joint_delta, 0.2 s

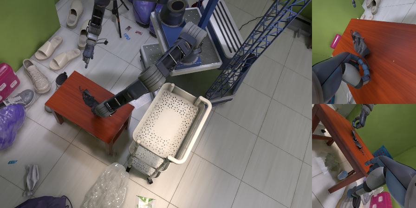R joints 12 77 4 91 -78 -45 13, 729 -70 382, 14 23 -96, 52 81 27, 57, tips 13 -8 103, 13 87 104, 5 36 63, -8 34 56. L joints 39 80 27 73 -8 28 -84, 729 300 381, -13 20 -97, -54 81 24, 0, tips 15 -30 91, 17 -41 91, 6 -38 54, -8 -35 48. Torso joints 257. Camera 794 878 1842, -25 -35 -90, -95 28 16

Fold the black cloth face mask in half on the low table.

R484487517518578537483478t500515491i499483488m500500500r500500500 L500500500500500500500501t500495498i500504497m500500500r500501501
